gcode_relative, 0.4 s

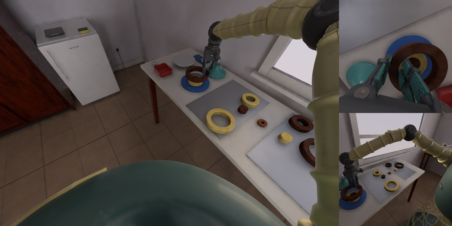R 883 157 102, 0 0 -100, -39 92 0, 29. Camera 118 35 602, 55 28 -79, 46 -89 0

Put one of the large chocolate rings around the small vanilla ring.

G91 G1 X0.2 Y3.2 Z-6.1 A0.0 B0.0 C0.0 S0.0
